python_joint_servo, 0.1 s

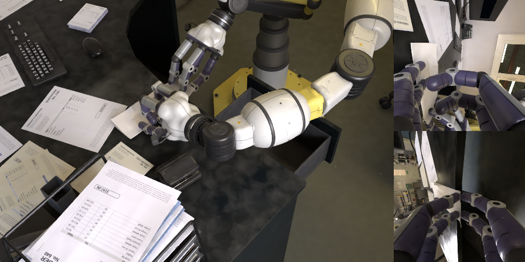R joints 141 6 -127 138 -109 83 151, 602 -184 739, 75 -33 -57, -53 23 -82, 0, tips 29 -9 236, 29 16 235, -29 13 235, -29 -11 236. L joints 89 5 -81 47 -21 73 -83, 792 -227 853, -39 -90 -18, -6 -17 98, 44, tips 29 -41 152, 29 -110 237, -29 -111 236, -29 -34 156. Torso joints 320. Camera 1645 353 1938, -56 -26 -78, -36 93 -6
right.servo_j([2.457, 0.097, -2.224, 2.411, -1.900, 1.451, 2.635])
right.gripper.move(0.000)
right.move_thumb(0.029, -0.009, 0.236)
right.move_index(0.029, 0.016, 0.235)
right.move_middle(-0.029, 0.013, 0.235)
right.move_ring(-0.029, -0.011, 0.236)
left.servo_j([1.550, 0.083, -1.411, 0.819, -0.371, 1.266, -1.451])
left.gripper.move(0.044)
left.move_thumb(0.029, -0.041, 0.152)
left.move_index(0.029, -0.110, 0.237)
left.move_middle(-0.029, -0.111, 0.236)
left.move_ring(-0.029, -0.034, 0.156)
torso.move(0.320)

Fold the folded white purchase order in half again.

right.servo_j([2.483, 0.168, -2.196, 2.396, -1.846, 1.408, 2.536])
right.move_thumb(0.029, 0.006, 0.229)
right.move_index(0.029, -0.004, 0.227)
right.move_middle(-0.029, -0.005, 0.227)
right.move_ring(-0.029, 0.010, 0.226)
left.servo_j([1.548, 0.082, -1.413, 0.816, -0.374, 1.267, -1.454])
left.gripper.move(0.051)
left.move_index(0.029, -0.117, 0.235)
left.move_middle(-0.029, -0.117, 0.235)
